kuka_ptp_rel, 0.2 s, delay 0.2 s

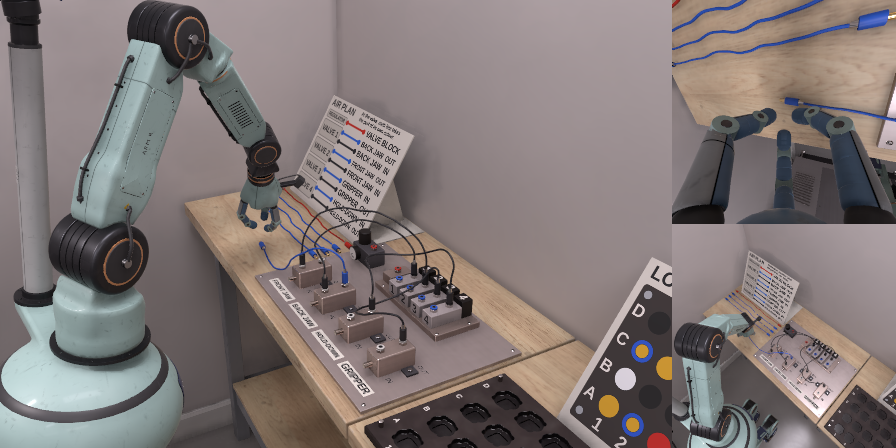R joints -21 17 120 -142 -23 -56, 408 240 72, 16 37 -91, -71 -60 -37, 22, tips 0 -19 147, 16 10 147, -17 10 146. Torso joints 255. Camera -279 -1015 755, 53 73 -44, 81 -59 -2

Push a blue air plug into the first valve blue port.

PTP_REL {A1 -0.71, A2 3.57, A3 -3.92, A4 -5.48, A5 -3.17, A6 0.57}
GRIP(21.6)
